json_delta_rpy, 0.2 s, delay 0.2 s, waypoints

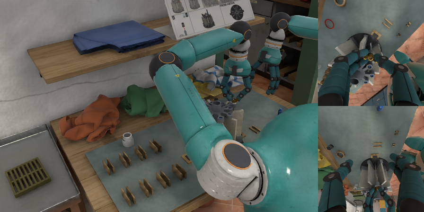R 428 -252 193, 0 26 -97, -100 0 0, 88, tips 0 -53 149, 12 52 150, -12 51 150. L 411 -103 201, 0 0 -100, -85 -52 0, 11, tips 0 15 145, 12 -14 146, -12 -14 146. Base. Camera -257 574 753, 74 -41 -53, -51 -86 -6

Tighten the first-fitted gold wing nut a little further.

{"right": {"position": {"x": -0.1, "y": 0.9, "z": 0.0}, "rotation": {"roll": 0.0, "pitch": 0.1, "yaw": -0.3}, "grip": 1.00, "thumb": {"thumb_x": 0.0, "thumb_y": -23.5, "thumb_z": -4.4}, "index": {"index_x": 0.0, "index_y": 21.3, "index_z": -3.5}, "middle": {"middle_x": 0.0, "middle_y": 22.7, "middle_z": -2.9}}, "left": {"position": {"x": -0.5, "y": -0.1, "z": 0.0}, "thumb": {"thumb_x": 0.0, "thumb_y": -0.5, "thumb_z": 0.2}, "index": {"index_x": 0.0, "index_y": 0.5, "index_z": 0.0}, "middle": {"middle_x": 0.0, "middle_y": -0.1, "middle_z": 0.1}}, "base": {"forward": 0.0, "left": 0.1, "turn_left": 0.0}}
